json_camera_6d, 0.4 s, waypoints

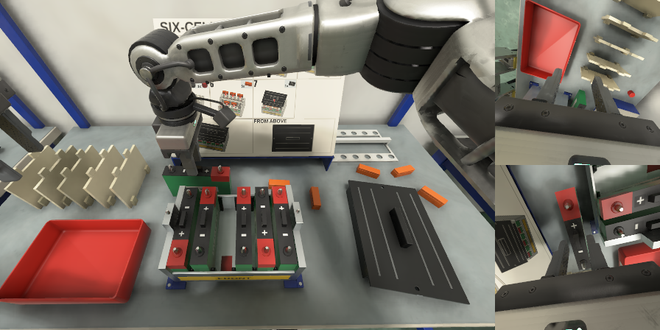R -115 -4 422, 0 66 75, -2 75 -66, 30. L -342 -10 295, 0 66 75, -15 -74 65, 50. Base. Head 0 49. Camera 432, 0 -66 -75
{"right": {"position": [-0.115, -0.004, 0.422], "rotation": [1.000, 0.016, -0.019, -0.025, 0.752, -0.659], "gripper": 0.030}, "left": {"position": [-0.342, -0.010, 0.295], "rotation": [-0.989, 0.107, -0.100, -0.146, -0.741, 0.655], "gripper": 0.050}, "base": [0.000, 0.000, 0.000], "head": [0.000, 0.851]}

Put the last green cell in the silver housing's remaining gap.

{"right": {"position": [-0.116, 0.004, 0.431], "rotation": [1.000, 0.017, -0.018, -0.025, 0.752, -0.658], "gripper": 0.030}, "left": {"position": [-0.342, -0.010, 0.295], "rotation": [-0.989, 0.107, -0.100, -0.146, -0.742, 0.655], "gripper": 0.050}, "base": [0.000, 0.000, 0.000], "head": [0.000, 0.850]}
